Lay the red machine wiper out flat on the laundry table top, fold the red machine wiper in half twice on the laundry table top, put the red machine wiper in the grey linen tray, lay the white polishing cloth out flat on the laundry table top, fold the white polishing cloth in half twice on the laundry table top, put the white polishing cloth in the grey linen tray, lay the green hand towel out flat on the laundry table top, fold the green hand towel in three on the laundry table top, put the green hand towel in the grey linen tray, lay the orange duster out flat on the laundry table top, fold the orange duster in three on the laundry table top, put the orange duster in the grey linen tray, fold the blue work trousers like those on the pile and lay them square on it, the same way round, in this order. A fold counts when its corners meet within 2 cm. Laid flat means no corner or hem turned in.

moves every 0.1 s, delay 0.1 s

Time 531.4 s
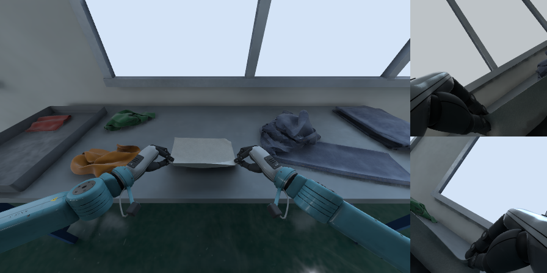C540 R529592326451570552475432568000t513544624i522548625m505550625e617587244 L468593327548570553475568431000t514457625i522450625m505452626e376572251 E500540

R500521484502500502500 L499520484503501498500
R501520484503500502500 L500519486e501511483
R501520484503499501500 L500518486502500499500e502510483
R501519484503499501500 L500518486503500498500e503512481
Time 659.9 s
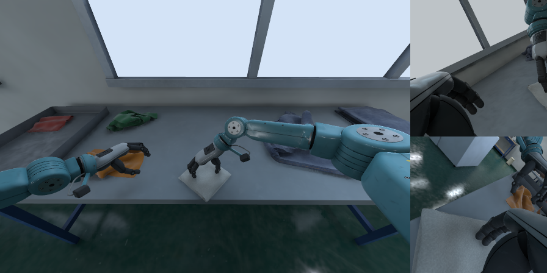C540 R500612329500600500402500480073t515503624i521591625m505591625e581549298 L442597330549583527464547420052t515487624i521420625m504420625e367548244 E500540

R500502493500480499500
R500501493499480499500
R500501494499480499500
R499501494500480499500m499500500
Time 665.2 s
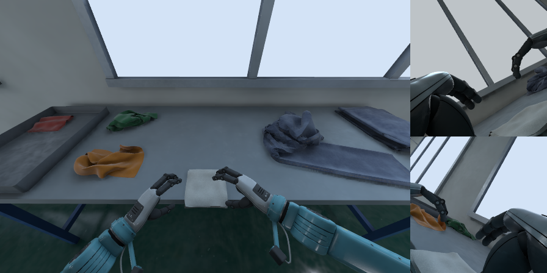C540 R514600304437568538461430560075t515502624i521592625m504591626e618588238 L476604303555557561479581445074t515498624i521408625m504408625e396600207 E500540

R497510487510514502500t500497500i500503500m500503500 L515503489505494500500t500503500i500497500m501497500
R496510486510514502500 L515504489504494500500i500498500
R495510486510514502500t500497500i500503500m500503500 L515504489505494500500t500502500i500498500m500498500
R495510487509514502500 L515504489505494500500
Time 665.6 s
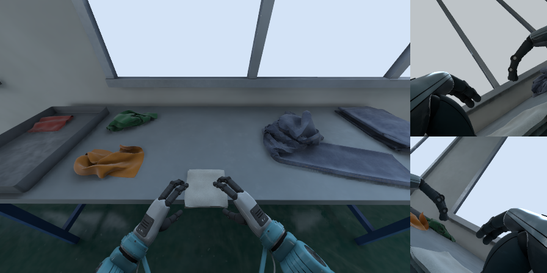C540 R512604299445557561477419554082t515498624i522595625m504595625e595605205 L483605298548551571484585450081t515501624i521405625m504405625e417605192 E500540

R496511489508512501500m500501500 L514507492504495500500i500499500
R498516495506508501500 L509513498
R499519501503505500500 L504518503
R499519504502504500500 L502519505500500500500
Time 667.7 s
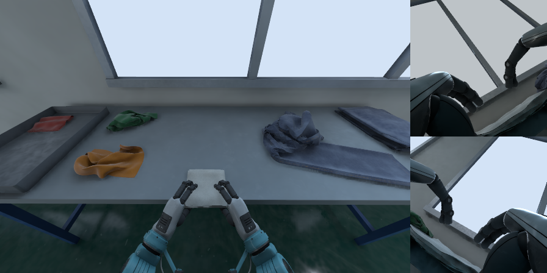C540 R512611305456549575486414548056t515511624i521582626m504583625e570609194 L488611305545549575486587452057t515489625i521416626m504418625e430609195 E500540

R500493498t500504500i500497500m500499500 L499493498t500490500i500511500
R500496499t500499500i500499500m500499500 Lt500490500i500512500m500510500
R501499500t500502500i500495500m500494500 Lt500497499i500504499m500502499
R502501500t500509500i500489500m500488500 L499501500t501488497i500508498m500506499
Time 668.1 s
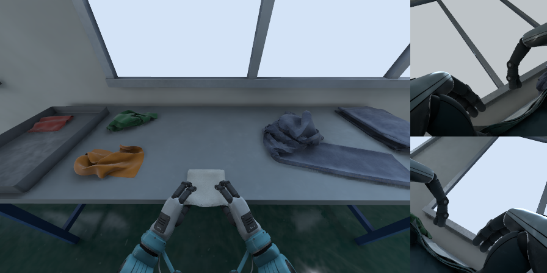C540 R512609305456549575486414548045t515516625i521577626m504576625e572609194 L488609304545549575486587452034t515478625i521430626m504428625e429609194 E500540

R501503499t500512500i500487500m500488500 L499502499t501482495i500511497m500507498
R501504498t500512500i500487500m500489500 L499503499t501479494i500513496m500509498
R501504498t500505500i500493500m500494500 L500504499t501482494i500512496m500508498
R501504499t499506499i500493499m500494499 L500505498t501490497i500508498m500506499
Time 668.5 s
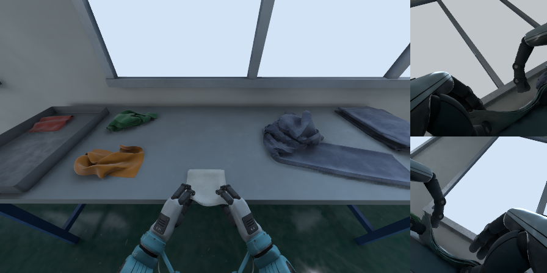C540 R513610304455549575486414548020t516526625i521561626m504561626e571608194 L488610304545549575486587452006t517459619i521442622m504436623e429609194 E500540

R500504499t499507499i500493499m500494499 L499504498t498515505i500490504m500499502
R500503499i500494500m500495500 Lm500500503
Rt499505500i500495500m500496500 L500501500m500501502
Rt499505500i500495500m500496500 L500501500m500504501
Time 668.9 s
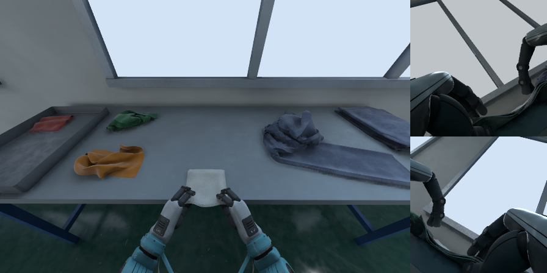C540 R513611303456549575486414548008t516531625i521554626m504555625e570608192 L488611303545548575486587452017t515468623i521434625m504437625e430608193 E500540

Rt499506500i500494499m500495500 Lm500505500
Rt499508499i500494498m500495500 Li500499500m500505500
R500499502t499509499i500496499m500495500 L500500501t500503501m500506500
R500493505497497500500t499510499 L500494504497503500500m500506500
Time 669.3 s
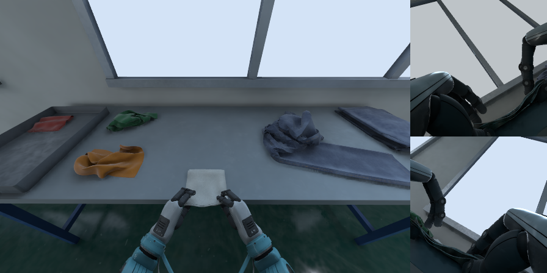C540 R513611303456549575486414549002t516533626i522549625m504550626e570608192 L488611303545549575486587452020t515473624i521432625m504443626e430608193 E500540

R500486510494494500500t500515496i499494498m500496498 L500486508493506500500m500506500
R501481513491492500500t501528490i498486494m501492496 L499482512491508501500m500506500
R501481514490492500500e561493563 L499481514490508501500t500494499i500502500m500502499e443495559
R501482512490492499500e553486562 L499481513490508501500t501489498i500506499m500502498
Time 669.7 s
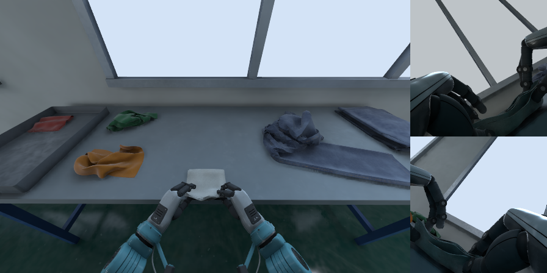C540 R513606307450556565481419555000t515534626i518549625m504548626e586609205 L488606307551556566481581445017t515474625i521432625m504451626e416609204 E500540

R501482511491492499500t503527490i502485494m500492496 L498482511490508501500t500498500i500501500m500502500
R501488508494494499500t503529489 L499488507493506501500t500496500i500505500
Ri501484493 L499495503m500502501
Ri500485493 L500499500t500496500i500505500
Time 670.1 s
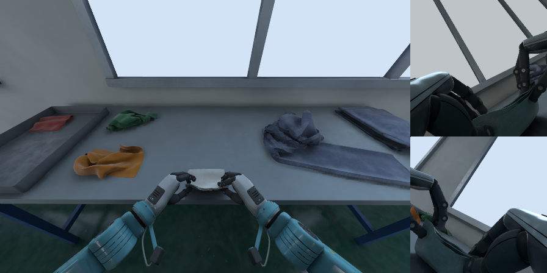C540 R513600310445563554475425562000t515534626i519548625m503548626e604602227 L487600310555564554475574438008t515468624i521437625m504453626e398604226 E500540

R500500499500500500500t501523492i500489495m502494497 Lt500496500i500505500
Rt501522493i499491496 Lt499495500i500505500
Lt499495500i500505500
Lt500494500i500506500
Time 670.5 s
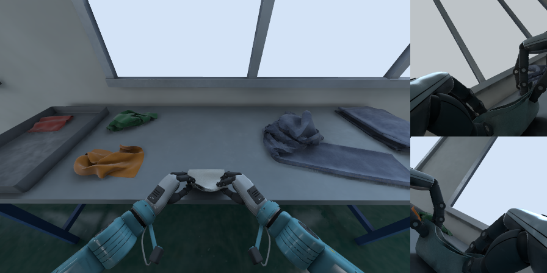C540 R513600310445564554475426562000t516534626i523548625m505549626e604602227 L487600310555564554475574438002t515465625i521443626m504452626e398604227 E500540

Lt500493500i500506500
Lt500497499i500507499
Li500508498
Lt501484495i499509496m501506496
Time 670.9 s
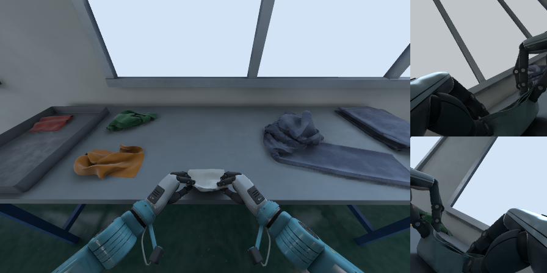C540 R513600310445563554475426562000t516534626i522548625m505549626e604602227 L487600310555564554475574438001t515465626i521447626m504451627e398604227 E500540

Lt502473490i498514493m501510494
Lt504464485i498519491m501512493
hold
hold
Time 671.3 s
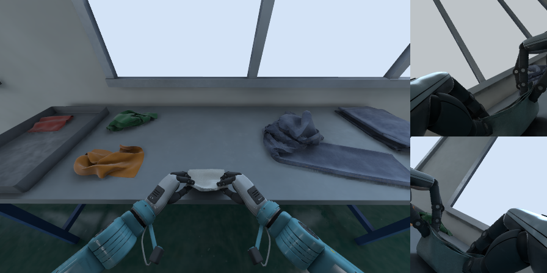C540 R513600310445563554475426562000t516534626i522548625m505549626e604602227 L487600310555564554475574438000t515463625i520448626m505451627e398604227 E500540

Li499520490
hold
hold
hold
R500485509495498499500 L499485510496502501500
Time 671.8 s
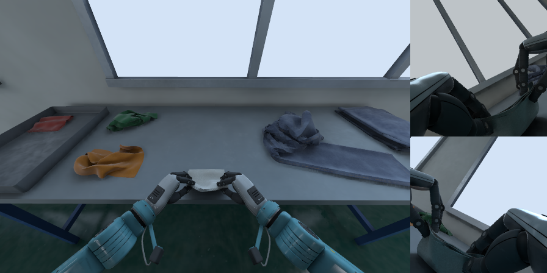C540 R513600310445563554475426562000t516534626i522548625m505549626e604602227 L487600310555564554475574438000t516463625i522449626m507450627e398604227 E500540

R500471518491495497500 L499471519491504503500
R501465522489494496500t501523492i498489495m500492496 L499465524489506504500
R502466521489494496500t501526491i497487494m500491496 L500465522489506504500
R502464520490494496500t501528489i496485493m500490495 L499463521490506504500
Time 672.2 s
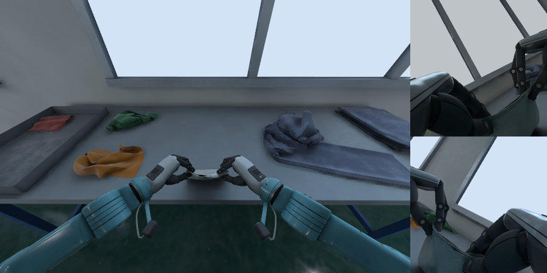C540 R513589316445572542468435569000t516534626i523548625m504549626e610594245 L487589317556572542468565432000t516463625i522449626m507450627e392596244 E500540

R501464521490494496500t501531488i494485493m501489494 L499464520490506504500
R500466518490496496500t502534486i493484492m502488493 L499467516490504504500
R500469515491499496500t502536484i494481490m501488493 L500469512491502504500
R500471513491500496500 L500471511491500504500
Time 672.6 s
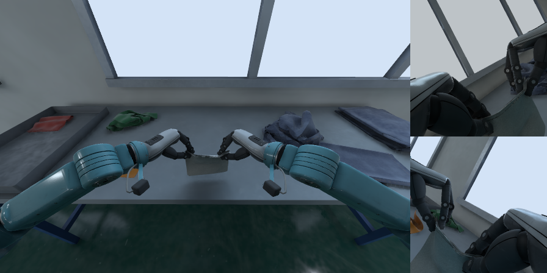C540 R514575324447580528460447575000t516535626i523548625m503549626e612578265 L487575324553580528460553425000t516462625i522448626m507450627e390581265 E500540

R500471513491500496500i496480490 L500471513491500504500
R500471514492500496500 L500471514492500504500
R500474513492500496500e491474522 L500473512492500504500
R500483508 L500483507
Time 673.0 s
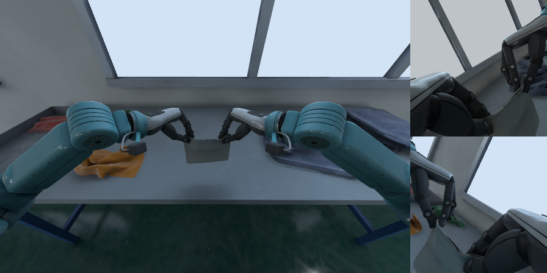C540 R513563329453586516457461581000t515535626i521549625m503548626e608565279 L487562329547587516456539419000t516462625i522448626m507450627e395568279 E500540

R501494503498500499500
R501500501 L499500501
hold
hold
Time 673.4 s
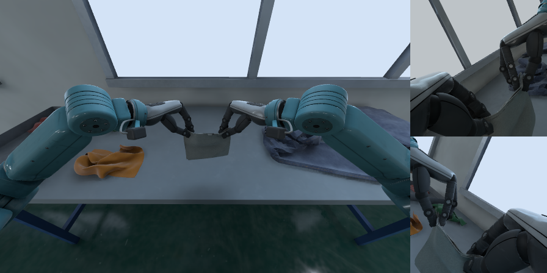C540 R514561330453587514456463582000t515535626i521549625m503548626e607563280 L487561330547587515456538418000t516462625i522448626m507450627e395567281 E500540

hold
B501501500
B502505500
B503511500
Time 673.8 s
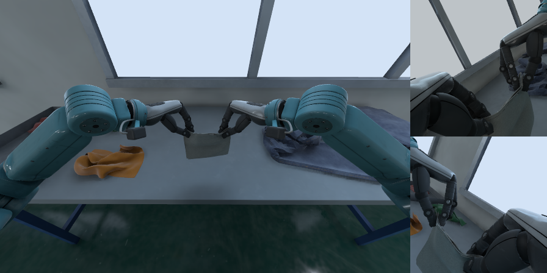C540 R513561330453587515456463582000t515535626i521549625m503548626e607563280 L487561330547587515456538418000t516462625i522448626m507450627e395567281 E500540

B504517500
B505523500
B506529500
B507534500
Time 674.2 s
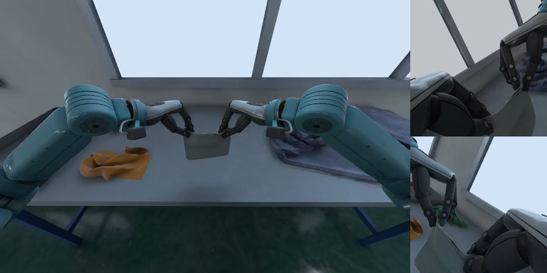C540 R513561330453587515456463582000t515535626i521549625m503548626e607563280 L487561330547587515456538418000t516462625i522448626m507450627e395567281 E500540

B508539500
B509543500
B510548500
B512552500
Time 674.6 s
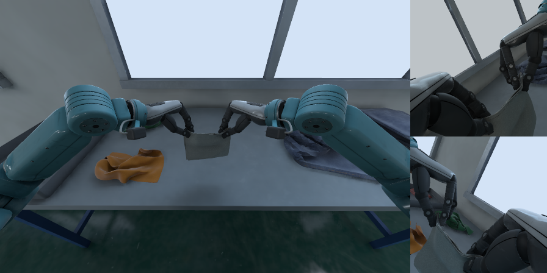C540 R513561330453587515456463582000t515535626i521549625m503548626e607563280 L487561330547587515456538418000t516462625i522448626m507450627e395567281 E500540

B513556499
B513559499
B513562500
L499500501 B514565500
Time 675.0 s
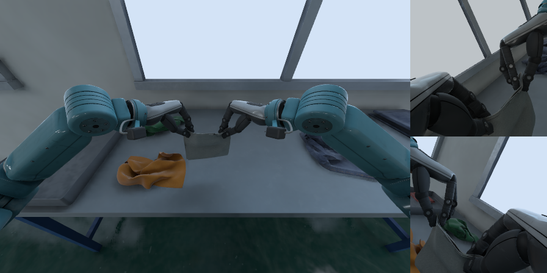C540 R513561330453587514456463582000t515535626i521549625m503548626e610563279 L487561330547587515456538418000t516462625i522448626m507450627e398567280 E500540

B515567500
B515569500
B515570500
B515571500
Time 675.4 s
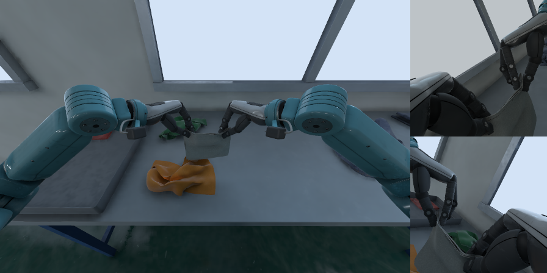C540 R513561330453587514456463582000t515535626i521549625m503548626e611563279 L487561330547587515456538418000t516462625i522448626m507450627e399567280 E500540

B515571500
B515571499
B515570499
B515569500
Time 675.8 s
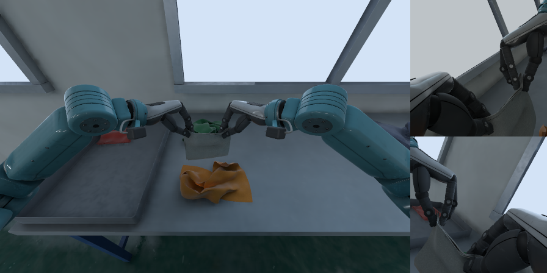C540 R514561330453587515456463582000t515535626i521549625m503548626e611563279 L487561330547587515456538418000t516462625i522448626m507450627e399567280 E500540

B515567500
B515565500
B514562500
R501500501 B513559500
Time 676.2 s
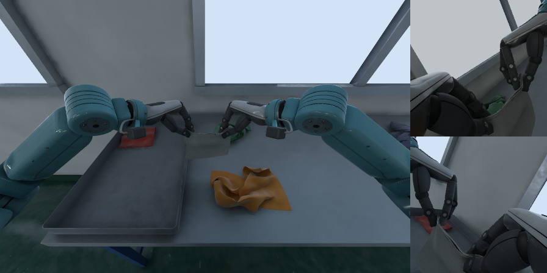C540 R514561330453587515456463582000t515535626i521549625m503548626e611563279 L487561330547587515456538418000t516462625i522448626m507450627e399567280 E500540

B512556500
B511552500
B510548499
B509544499
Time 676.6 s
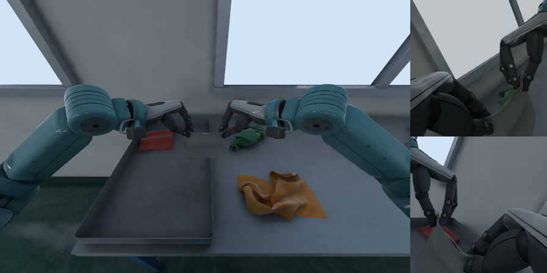C540 R514561330453587515456463582000t515535626i521549625m503548626e607563280 L487561330547587515456538418000t516462625i522448626m507450627e395567281 E500540

B509539500
B508534500
B506528500
B505523500
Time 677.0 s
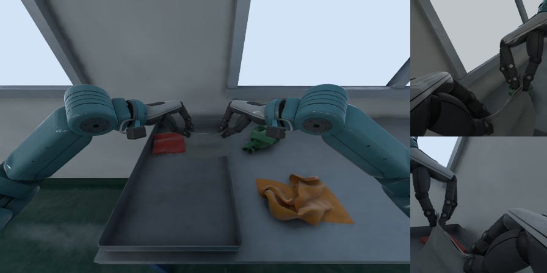C540 R514561330453587514456463582000t515535626i521549625m503548626e609563280 L487561330547587515456538418000t516462625i522448626m507450627e397567280 E500540

B504517500
B502512500
B501506500
hold
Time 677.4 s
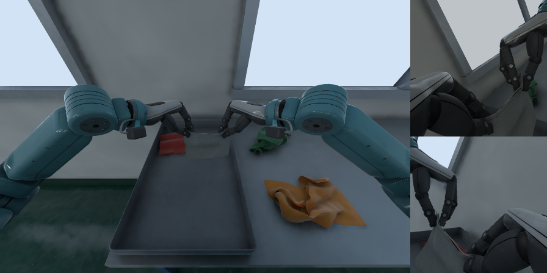C540 R513561330453587514456463582000t515535626i521549625m503548626e607563280 L487561330547587515456538418000t516462625i522448626m507450627e396567280 E500540

hold
hold
hold
R500500500 L500500500
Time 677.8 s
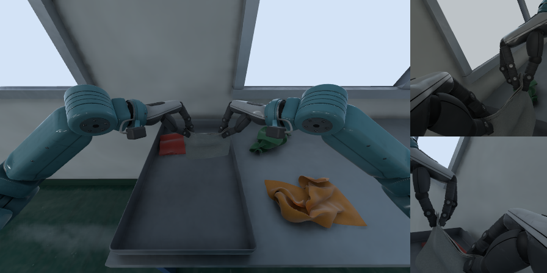C540 R513561330453587515456463582000t515535626i521549625m503548626e607563280 L487561330547587515456538418000t516462625i522448626m507450627e395567281 E500540

hold
R502501511501502499500 L501502512
R503503529503505498500 L502504530501501499500
R505504541504507497500 L503506543502501499500
R506505545504508497500 L503506546503501499500
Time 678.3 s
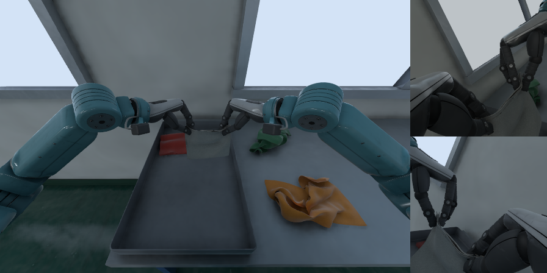C540 R514561335455588517458462583000t515535626i521549625m503548626e605563282 L488561335547587515456538419000t516462625i522448626m507450627e397567282 E500540

R506505545504509497500 L503506545503501499500
R505504545505509497500 L503506545503501498500
R505504546505509497500 L503506546
R506504548505508497500 L504506546503500499500
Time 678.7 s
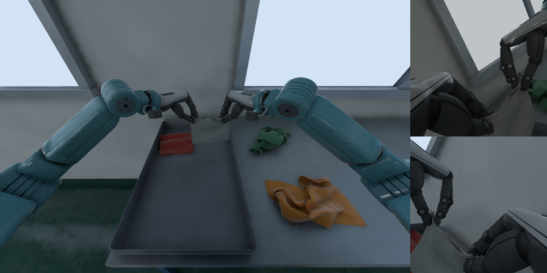C540 R516563356462588528467459585000t515535626i521549625m503548626e597563287 L490563356550585517455542421000t516462625i522448626m507450627e407566288 E500540

R506507547506509497500e482497511 L504509546503500498500
R505513544506509496500 L503513546504500497500
R504516542506509496500 L502516545504500497500
R504517543506509497500 L502516545504500497500
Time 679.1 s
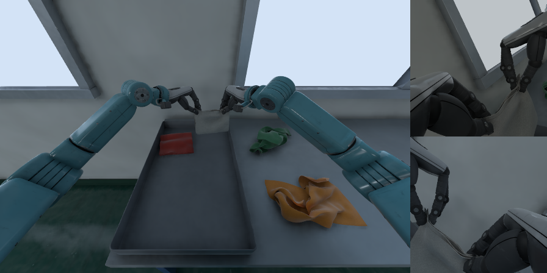C540 R518566375470588538475454586000t515535626i521549625m503548626e589562292 L492567375553583519456546423000t516462625i522448626m507450627e418565294 E500540

R503516541507509497500 L502515543504500497500
R502515538506509497500 L501514539504500497500
R502515531505508497500 L500515531504499498500
R501518515505506498500 L500518515503499498500
